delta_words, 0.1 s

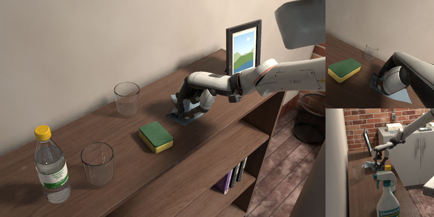R 87 653 810, -40 92 2, -69 -32 65, 0, tips 22 57 174, 24 77 175, 9 64 89, -14 61 79, -31 60 72. Camera 1631, 2 62 79, 100 -3 0

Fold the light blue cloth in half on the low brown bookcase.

R up 1 tipnear 1 tipright 3t501505499i501495499m500500501r500500500l501499501
